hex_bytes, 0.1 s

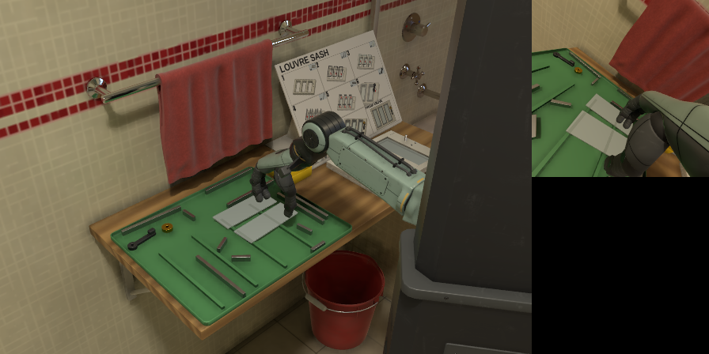R 19 763 1053, 1 100 1, -66 0 75, 66, tips 19 13 149, 31 99 150, 9 98 150, -13 49 80. Base. Camera 832, 0 55 84, 100 0 0

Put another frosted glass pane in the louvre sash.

85780E8588048007BA6C9800800800800800800800800800800800800800800800
